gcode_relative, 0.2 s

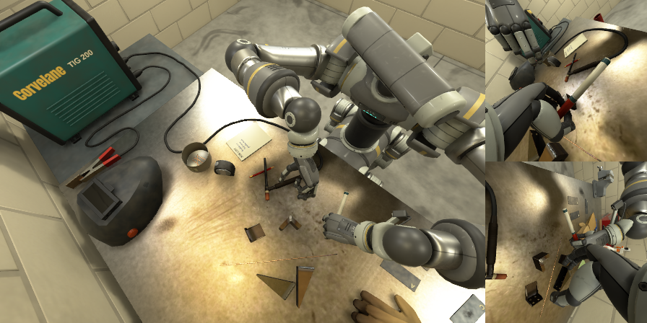R 656 -15 188, 58 -15 -80, -14 95 -28, 49, tips 13 8 104, 20 70 105, 5 70 105, -9 34 56, -18 33 50. L 649 130 109, 6 4 -100, -18 98 3, 0, tips 16 -34 90, 17 -41 91, 5 -38 52, -9 -36 47, -18 -35 42. Camera 838 55 745, -24 -35 -90, -70 70 -9

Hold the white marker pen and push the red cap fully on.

T1 G91 G1 X4.7 Y-8.1 Z-5.6 A3.0 B4.3 C-6.2 S49.8
T2 G91 G1 X-20.3 Y-12.1 Z-9.3 A-0.4 B-1.7 C-2.6 S0.0
